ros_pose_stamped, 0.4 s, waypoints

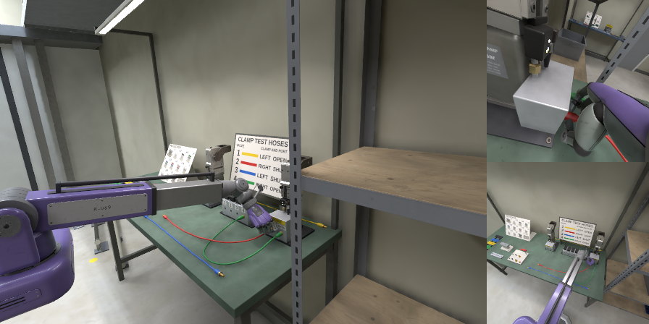R 832 -93 36, 34 2 -94, -7 -100 -5, 0, tips 12 36 105, 20 60 103, 7 33 70, -8 29 64, -18 31 56. Base. Camera 223 -861 586, 53 82 -24, 83 -55 -6
pose: {position: {x: 0.8319, y: -0.0929, z: 0.0357}, orientation: {x: -0.984, y: 0.039, z: -0.171, w: 0.019}}
gripper: {position: 0.0000}
thumb: {thumb_x: 0.0122, thumb_y: 0.0355, thumb_z: 0.1051}
index: {index_x: 0.0197, index_y: 0.0601, index_z: 0.1030}
middle: {middle_x: 0.0069, middle_y: 0.0326, middle_z: 0.0698}
ring: {ring_x: -0.0081, ring_y: 0.0286, ring_z: 0.0641}
little: {little_x: -0.0176, little_y: 0.0313, little_z: 0.0560}
base: {forward: 0.0000, left: 0.0000, turn_left: 0.000}

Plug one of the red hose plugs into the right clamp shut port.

pose: {position: {x: 0.8309, y: -0.0939, z: 0.0401}, orientation: {x: -0.985, y: 0.038, z: -0.169, w: 0.019}}
gripper: {position: 0.0023}
thumb: {thumb_x: 0.0120, thumb_y: 0.0287, thumb_z: 0.1050}
index: {index_x: 0.0176, index_y: 0.0653, index_z: 0.1038}
middle: {middle_x: 0.0069, middle_y: 0.0326, middle_z: 0.0718}
ring: {ring_x: -0.0080, ring_y: 0.0286, ring_z: 0.0646}
little: {little_x: -0.0175, little_y: 0.0314, little_z: 0.0571}
base: {forward: -0.0001, left: 0.0000, turn_left: 0.000}
